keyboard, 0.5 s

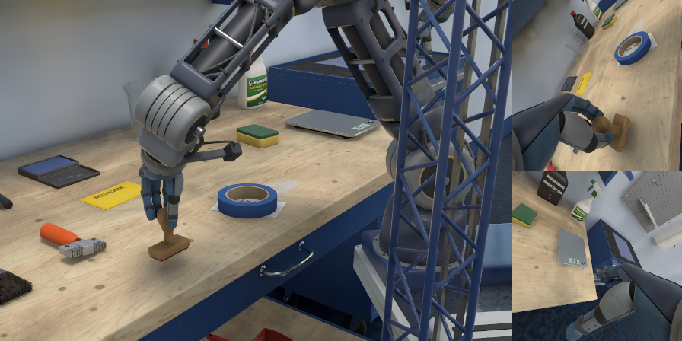R 360 230 1353, 0 100 0, -12 0 99, 81, tips 13 -10 103, 18 89 104, 3 90 105, -11 90 102. L -131 387 856, 0 100 0, 37 0 -93, 25, tips 13 -20 104, 17 -57 105, 3 -58 105, -11 -52 102. Camera 469, 0 34 94, 100 0 0

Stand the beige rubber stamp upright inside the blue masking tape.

L> r28 x15 thumb 0 -2 0
